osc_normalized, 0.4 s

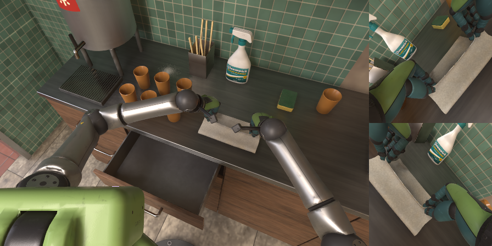R 637 -66 966, 2 2 -100, 88 47 3, 0, tips 16 41 125, 26 49 125, 4 47 126, -13 47 121, -27 49 110. L 614 111 963, 1 0 -100, -98 22 -1, 0, tips 11 -39 125, 20 -47 124, 5 -51 126, -12 -47 122, -28 -49 109. Camera 109 -160 1771, 44 36 -82, 55 -83 -7

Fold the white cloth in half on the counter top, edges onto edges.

[0.185, 0.038, -0.155, -0.010, 0.019, 0.000, 0.99, 0.000, 0.000, 0.000, 0.000, 0.000, 0.000, 0.000, 0.000, 0.000, 0.000, 0.000, 0.000, 0.000, 0.000, 0.000, 0.189, 0.016, -0.155, 0.001, 0.025, -0.002, 1.00, 0.000, 0.000, 0.000, 0.000, 0.000, 0.000, 0.000, 0.000, 0.000, 0.000, 0.000, 0.000, 0.000, 0.000, 0.000]
